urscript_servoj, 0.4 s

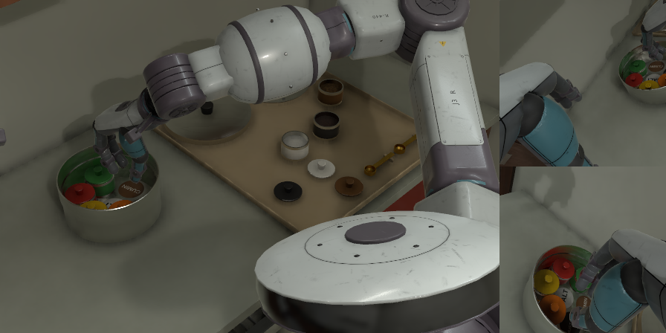R joints -18 121 61 118 72 -67 69, 737 -261 143, 1 0 -100, 99 -10 1, 26, tips 21 35 153, 30 82 154, 5 81 154. L joints 117 24 -46 92 71 -94 12, 806 6 264, 0 0 -100, -71 70 0, 119, tips 21 14 152, 30 -130 154, 6 -130 154. Torso joints 283. Base. Camera 23 497 1047, 38 -64 -66, -86 -51 0
servoj([-0.3076, 2.1148, 1.0610, 2.0648, 1.2608, -1.1739, 1.2020]) # right
rq_move(199) # right
set_thumb([0.021, 0.035, 0.153]) # right
set_index([0.030, 0.082, 0.154]) # right
set_middle([0.005, 0.081, 0.154]) # right
servoj([2.0447, 0.4219, -0.8031, 1.6055, 1.2408, -1.6481, 0.2180]) # left
rq_move(0) # left
set_thumb([0.021, 0.014, 0.152]) # left
set_index([0.030, -0.130, 0.154]) # left
set_middle([0.006, -0.130, 0.154]) # left
set_torso([0.283])
set_base([0.000, 0.000, 0.0000])

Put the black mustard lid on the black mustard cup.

servoj([-0.2326, 1.8808, 1.0316, 2.1873, 1.2796, -1.1981, 1.0233]) # right
servoj([2.0531, 0.4201, -0.8019, 1.6026, 1.2425, -1.6532, 0.2185]) # left
set_torso([0.279])
set_base([0.000, 0.000, 0.0001])
